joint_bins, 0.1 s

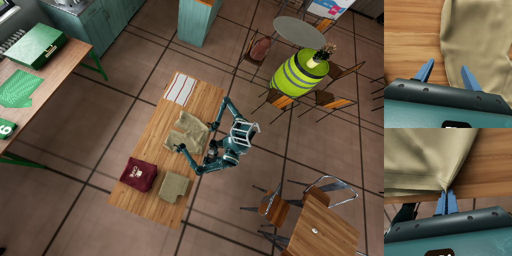R joints 84 47 -124 132 -128 66 -94, 295 -173 814, 11 0 -99, 17 -99 2, 3. L joints 82 43 -94 80 81 -71 29, 570 253 894, 17 -3 -99, -18 -98 0, 66. Torso joints 415. Base. Camera 519 678 2724, 0 -37 -93, -92 -37 15

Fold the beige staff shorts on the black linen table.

133 130 129 132 134 130 127 6 129 128 127 128 129 128 128 153 120 128 128 128
